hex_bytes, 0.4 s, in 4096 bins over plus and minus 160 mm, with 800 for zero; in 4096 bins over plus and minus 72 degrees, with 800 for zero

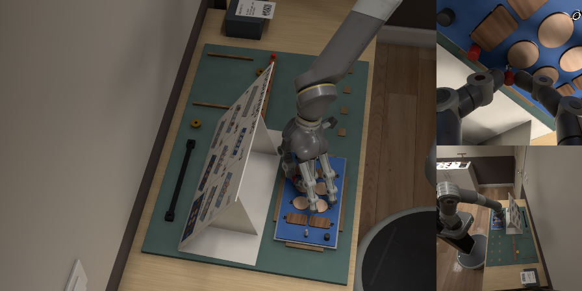R 135 1421 1022, -13 98 -15, 56 -6 -83, 9, tips 0 -18 176, 30 109 169, 0 15 177, -30 109 169. Base. Camera 1487, -3 78 62, 100 4 0

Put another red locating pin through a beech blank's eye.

81F7FE85D800800800FFF800800800800800800800800800800800800800800800
